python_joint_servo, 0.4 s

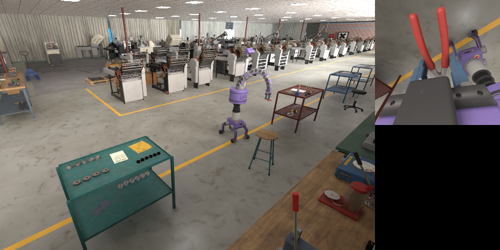R joints -14 15 -14 22 26 15 26, 516 236 165, 1 0 -100, -18 -98 0, 49. Torso joints 154. Base. Camera 2946 -2514 1256, -81 39 -43, 43 90 0
arm.servo_j([-0.241, 0.268, -0.239, 0.380, 0.446, 0.269, 0.458])
arm.gripper.move(0.049)
torso.move(0.154)
base.move(0.000, 0.000, 0.000)

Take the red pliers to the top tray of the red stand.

arm.servo_j([-0.242, 0.266, -0.237, 0.382, 0.446, 0.268, 0.454])
arm.gripper.move(0.039)
base.move(-0.037, 0.116, 0.102)
